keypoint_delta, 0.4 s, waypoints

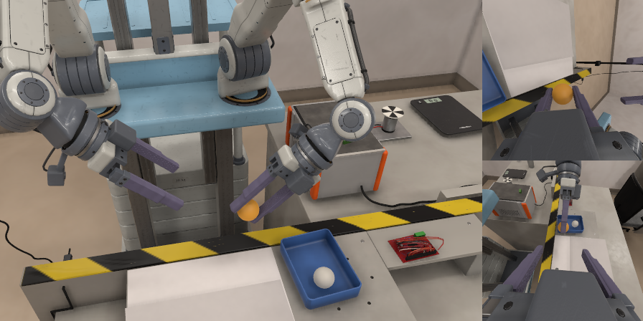R -112 450 497, 69 71 14, 19 0 -98, 80. L 8 539 521, -69 71 -13, -70 -70 -14, 39. Camera 700, 0 63 78, 100 0 0

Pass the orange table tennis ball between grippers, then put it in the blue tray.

R500500500500500504501500495 L539486503581581511599533520
